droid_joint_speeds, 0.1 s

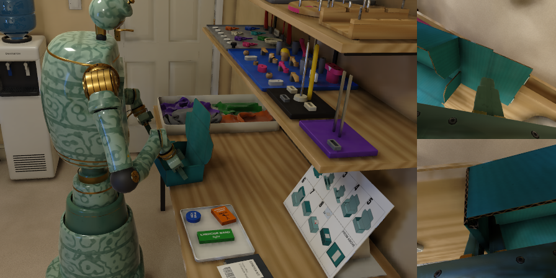R joints 17 33 -58 123 30 -98 86, 365 -121 781, 50 7 -86, -15 99 0, 9. L joints -25 45 -20 142 36 -73 76, 266 203 809, 43 -27 -86, -8 94 -34, 0. Torso joints 333. Base. Camera 117 -1636 1689, 20 88 -43, 98 -20 4

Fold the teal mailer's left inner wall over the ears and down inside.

[-0.01, 0.01, 0.00, 0.01, -0.01, 0.00, 0.00, 1.00, -0.91, -0.69, 0.52, -0.12, -0.76, 0.94, 0.60, 1.00, 0.000, 0.000, 0.000, 0.00]
